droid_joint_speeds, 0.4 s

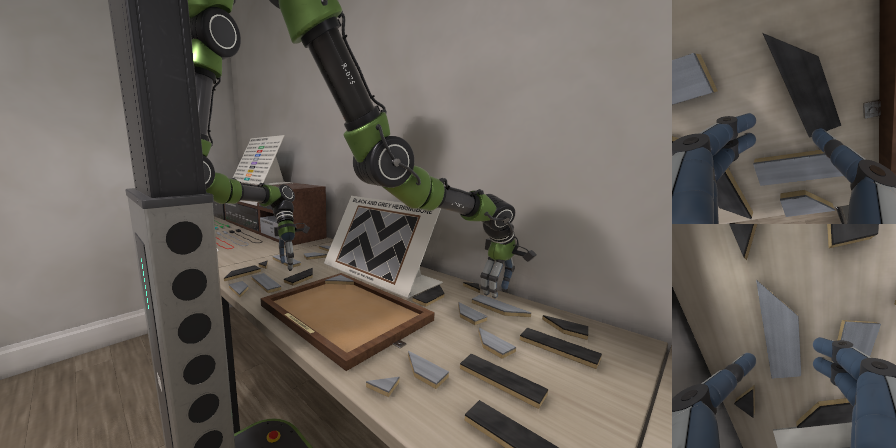R joints 18 22 53 17 -37 154, 619 -376 865, -1 0 -100, -100 3 1, 60, tips 0 -39 145, 12 39 146, -12 39 146. L joints 13 -21 100 33 -100 57, 282 208 860, 1 1 -100, -33 -94 -2, 59, tips 0 39 146, 12 -38 147, -12 -38 147. Torso joints 811. Base. Camera -252 -744 1235, 61 77 -21, 78 -62 -1

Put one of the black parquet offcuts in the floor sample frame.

[0.00, 0.00, 0.00, 0.00, 0.00, 0.00, 0.52, 0.000, 0.000, 0.000, 0.000, 0.000, 0.000, 0.000, 0.000, 0.000, 1.03, -0.12, 0.07, -0.25, -0.26, -0.56, 0.52, 0.000, 0.000, 0.000, 0.000, 0.000, 0.000, 0.000, 0.000, 0.000, 0.000, 0.000, 0.000, 0.000]
